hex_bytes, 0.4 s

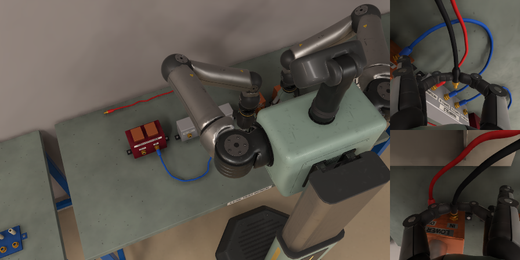R 368 1326 972, 14 99 6, -89 15 -44, 8, tips 0 -15 128, 23 89 140, 0 11 130, -23 77 145. L 152 1292 820, -3 100 1, -31 0 -95, 7, tips 0 15 128, 23 -89 140, 0 -10 130, -23 -77 145. Base. Camera 1372, -3 84 54, 100 4 0

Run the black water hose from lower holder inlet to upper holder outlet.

800800800800800800FFF800800800800800800800800800800800800800800800800800800FFF800800800800800800800800800800800800800800800
